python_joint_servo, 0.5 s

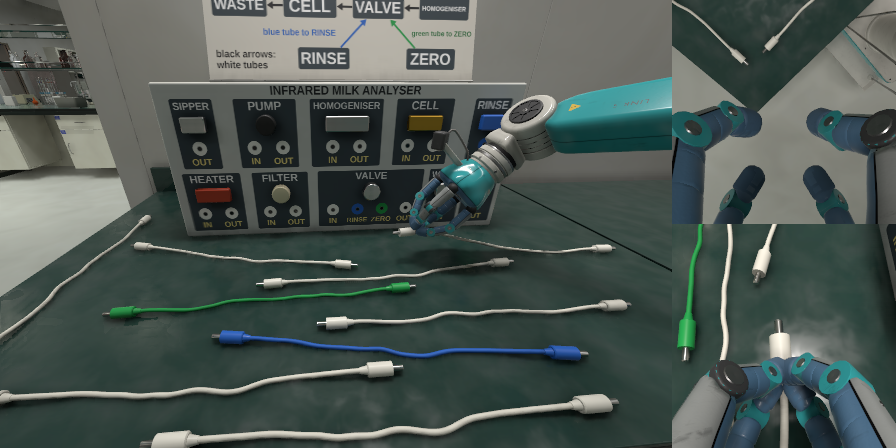R joints 63 44 -66 60 -56 61 -124, 573 -177 67, 2 71 -71, 70 -51 -50, 0, tips 0 -4 123, 4 0 122, 0 9 123, -11 0 123. L joints 95 87 -60 125 -60 101 -26, 330 299 341, 0 0 -100, 0 -100 0, 40, tips 0 27 123, 27 0 123, 0 -27 123, -27 0 123. Torso joints 426. Base. Head -5 26. Camera 169 -7 270, 90 -7 -44, -8 -100 0
right.servo_j([1.102, 0.775, -1.156, 1.048, -0.973, 1.069, -2.167])
right.gripper.move(0.000)
right.move_thumb(0.000, -0.004, 0.123)
right.move_index(0.004, 0.000, 0.122)
right.move_middle(0.000, 0.009, 0.123)
right.move_ring(-0.011, 0.000, 0.123)
left.servo_j([1.655, 1.511, -1.049, 2.177, -1.054, 1.755, -0.459])
left.gripper.move(0.040)
left.move_thumb(0.000, 0.027, 0.123)
left.move_index(0.027, 0.000, 0.123)
left.move_middle(0.000, -0.027, 0.123)
left.move_ring(-0.027, 0.000, 0.123)
torso.move(0.426)
base.move(0.000, 0.000, 0.000)
head.move(-0.079, 0.451)

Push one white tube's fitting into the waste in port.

right.servo_j([1.075, 0.860, -1.168, 1.191, -1.007, 0.927, -2.005])
right.move_thumb(0.000, 0.013, 0.110)
right.move_index(-0.020, 0.000, 0.103)
right.move_middle(0.000, -0.017, 0.104)
right.move_ring(0.014, 0.000, 0.105)
left.gripper.move(0.041)
head.move(-0.081, 0.450)
